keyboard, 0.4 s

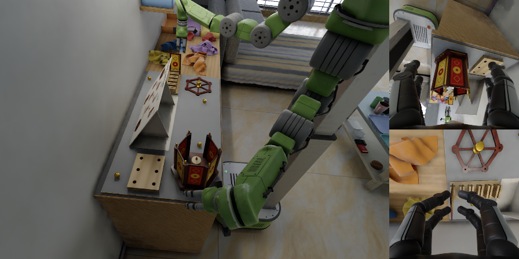R -29 638 1253, 1 100 -1, -7 -1 -100, 13, tips 18 -14 147, 18 15 147, -18 14 147, -18 -15 146. L 101 638 299, -10 87 49, -98 0 -20, 126, tips 18 74 147, 18 -74 147, -18 -74 147, -18 74 147. Base. Camera 1645, 6 74 67, 100 -8 0

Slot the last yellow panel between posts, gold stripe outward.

R> a25 f6 w10 x1
